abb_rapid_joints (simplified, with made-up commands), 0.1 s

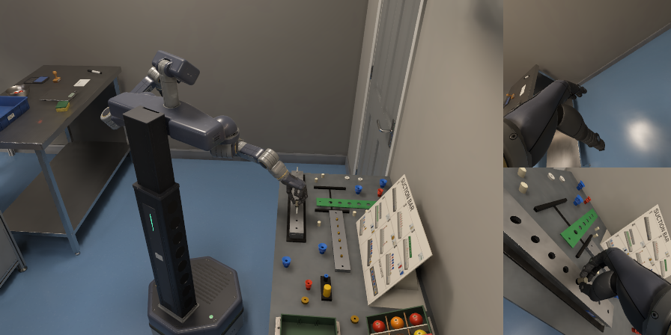R joints -27 57 105 135 -30 -70 -60, 239 -466 917, -16 -17 -97, 59 -81 4, 6, tips 15 35 124, 23 56 125, 6 56 125, -10 43 55, -22 42 50. L joints 85 76 -60 109 56 -98 43, 425 451 1072, 0 -1 -100, -82 -57 0, 96, tips 15 12 123, 21 -106 124, 4 -106 125, -13 -107 122, -28 -104 102. Torso joints 577. Base. Camera -975 -1102 2023, 67 48 -56, 57 -82 -2
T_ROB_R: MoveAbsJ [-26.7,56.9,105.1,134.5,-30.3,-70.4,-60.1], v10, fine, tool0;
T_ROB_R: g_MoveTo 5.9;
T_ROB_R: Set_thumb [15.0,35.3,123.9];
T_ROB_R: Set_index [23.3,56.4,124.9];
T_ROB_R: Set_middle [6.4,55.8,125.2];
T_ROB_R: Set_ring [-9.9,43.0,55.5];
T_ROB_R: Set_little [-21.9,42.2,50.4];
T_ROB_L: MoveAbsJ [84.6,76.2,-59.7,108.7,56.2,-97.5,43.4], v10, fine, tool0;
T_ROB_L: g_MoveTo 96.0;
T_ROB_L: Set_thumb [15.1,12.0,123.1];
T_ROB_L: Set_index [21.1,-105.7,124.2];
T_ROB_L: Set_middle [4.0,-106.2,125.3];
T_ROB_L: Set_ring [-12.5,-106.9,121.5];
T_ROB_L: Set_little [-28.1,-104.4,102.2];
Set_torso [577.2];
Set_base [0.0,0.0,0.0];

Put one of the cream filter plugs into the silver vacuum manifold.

T_ROB_R: MoveAbsJ [-27.9,56.1,107.5,133.8,-28.4,-68.9,-59.9], v100, fine, tool0;
T_ROB_R: g_MoveTo 0.0;
T_ROB_R: Set_thumb [15.4,45.3,120.8];
T_ROB_R: Set_index [22.7,51.5,123.4];
T_ROB_R: Set_middle [5.9,50.3,122.8];
T_ROB_R: Set_ring [-10.0,43.2,55.2];
T_ROB_R: Set_little [-21.6,42.2,50.5];
Set_base [0.0,0.1,0.0];
